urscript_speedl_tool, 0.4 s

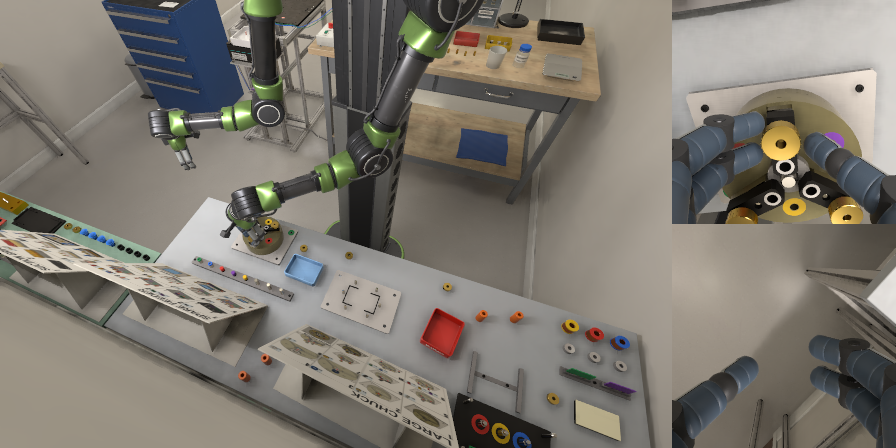R -605 846 915, 1 100 0, 34 0 -94, 34, tips 0 -26 146, 12 25 147, -12 25 146. L -317 866 572, 0 100 0, -82 0 57, 26, tips 0 22 145, 12 -21 146, -12 -21 146. Base. Camera 1808, -4 81 58, 100 4 0

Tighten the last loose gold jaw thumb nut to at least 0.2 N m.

speedl(in_tool([0.000, 0.000, 0.000, 0.00, 0.00, 0.00]), a=5) # right
rq_move(186) # right
set_thumb([0.000, 0.000, 0.000]) # right
set_index([0.000, 0.000, 0.000]) # right
set_middle([0.000, 0.000, 0.000]) # right
speedl(in_tool([0.000, 0.000, 0.000, 0.00, 0.00, 0.00]), a=5) # left
rq_move(223) # left
set_thumb([0.000, -0.013, 0.001]) # left
set_index([0.000, 0.013, 0.001]) # left
set_middle([0.000, 0.015, 0.001]) # left
set_base([0.000, 0.000, 0.000])
